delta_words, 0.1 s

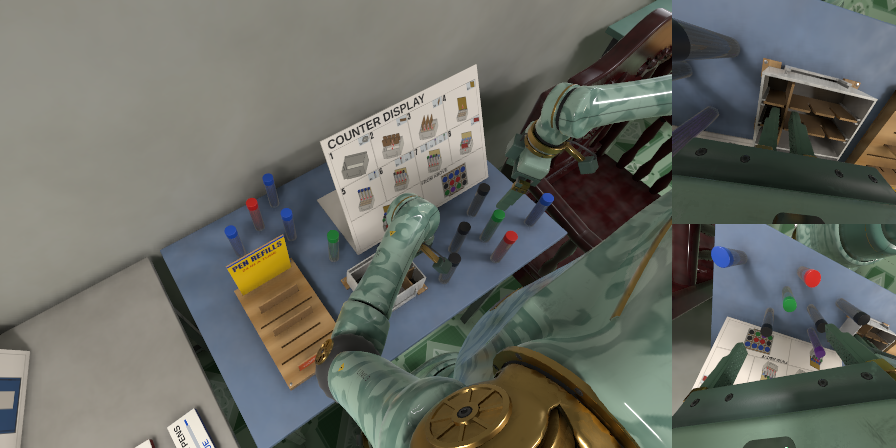R 343 688 504, -13 99 5, -37 0 -93, 110. L 124 831 378, 0 100 0, -83 -1 -56, 15. Base. Camera 893, -1 86 51, 100 2 0

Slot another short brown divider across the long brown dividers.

R right 0 L left 17 up 30 near 8 cw 7 open 7 B500500500
